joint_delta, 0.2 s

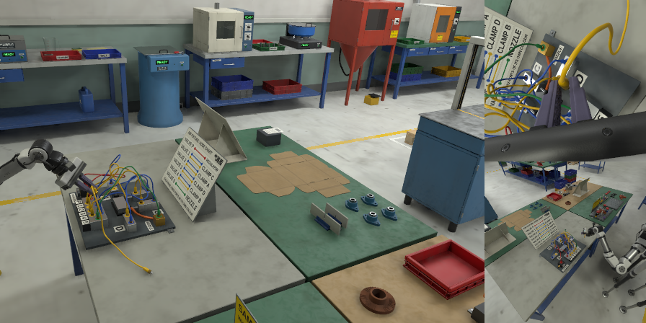R joints -93 61 67 122 -66 -81 30, 708 238 227, 68 -8 -73, -56 -70 -44, 12. Torso joints 685. Base. Camera 686 -1203 1003, 36 83 -43, 93 -37 5

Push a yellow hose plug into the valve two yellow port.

R501500500500500500499488 B500500500
